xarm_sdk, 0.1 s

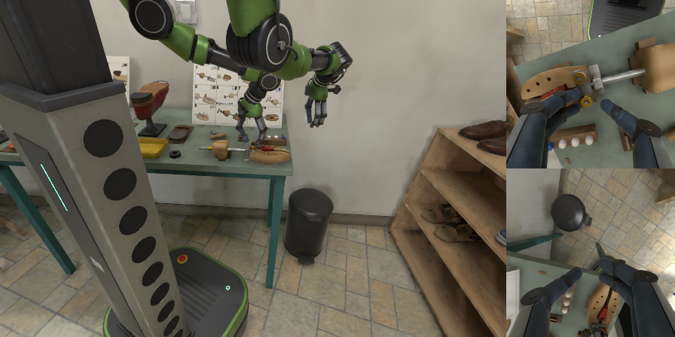R 546 -267 917, 0 -1 -100, -68 -73 1, 23, tips 0 -21 146, 12 19 146, -12 19 146. L 390 -98 862, -3 -11 -99, -10 99 -10, 29, tips 0 23 145, 12 -23 147, -12 -22 147. Base. Camera -292 -503 1265, 72 42 -56, 52 -86 2
right.set_servo_cartesian([546.0, -267.2, 917.3, 179.7, -0.3, -42.7])
right.set_gripper_position(153)
right.move_thumb(0.0, -20.7, 145.6)
right.move_index(11.5, 19.1, 146.2)
right.move_middle(-11.5, 19.0, 146.3)
left.set_servo_cartesian([389.9, -98.0, 861.8, -174.1, -2.1, -174.5])
left.set_gripper_position(192)
left.move_thumb(0.0, 22.8, 145.5)
left.move_index(11.5, -23.2, 146.8)
left.move_middle(-11.5, -22.4, 146.9)
base.move(0.0, 0.0, 0.0)

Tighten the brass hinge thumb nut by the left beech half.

right.set_servo_cartesian([546.1, -267.4, 917.2, 179.7, -0.3, -42.7])
right.set_gripper_position(152)
right.move_thumb(0.0, -20.4, 145.5)
right.move_index(11.5, 18.9, 146.1)
right.move_middle(-11.5, 18.9, 146.4)
left.set_servo_cartesian([389.7, -98.4, 861.0, -174.7, -1.7, -173.2])
left.set_gripper_position(200)
left.move_thumb(0.0, 23.0, 145.4)
left.move_index(11.5, -21.5, 146.9)
left.move_middle(-11.5, -24.0, 147.3)
